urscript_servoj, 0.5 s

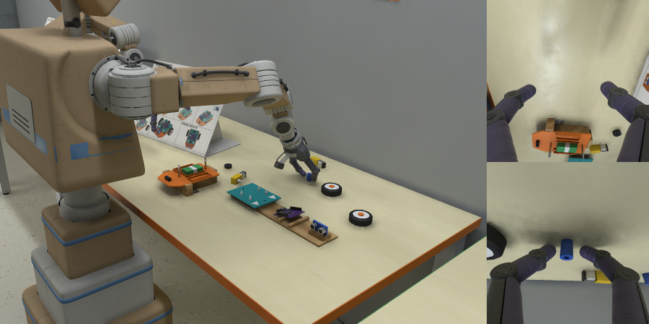R joints 92 14 -121 60 -42 -10 52, 628 -218 19, 53 0 -85, 2 100 0, 28, tips 0 -23 146, 0 22 147. L joints 114 45 -111 135 -67 6 9, 302 233 107, 2 -14 -99, 99 17 0, 79, tips 0 48 146, 0 -47 146. Torso joints 420. Base. Camera -380 -1122 613, 59 71 -38, 77 -63 1
servoj([1.6140, 0.2387, -2.1163, 1.0442, -0.7337, -0.1783, 0.9030]) # right
rq_move(198) # right
set_thumb([0.000, -0.023, 0.146]) # right
set_index([0.000, 0.022, 0.147]) # right
servoj([1.9956, 0.7788, -1.9376, 2.3531, -1.1746, 0.0984, 0.1527]) # left
rq_move(95) # left
set_thumb([0.000, 0.048, 0.146]) # left
set_index([0.000, -0.047, 0.146]) # left
set_torso([0.420])
set_base([0.000, 0.000, 0.0000])

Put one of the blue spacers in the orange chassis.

servoj([1.6114, 0.2425, -2.1093, 1.0466, -0.7343, -0.1863, 0.8988]) # right
rq_move(255) # right
set_thumb([0.000, -0.013, 0.146]) # right
set_index([0.000, 0.011, 0.147]) # right
servoj([1.9964, 0.7790, -1.9372, 2.3530, -1.1750, 0.0998, 0.1527]) # left
rq_move(94) # left
set_index([0.000, -0.048, 0.147]) # left
set_base([0.000, 0.000, 0.0003])
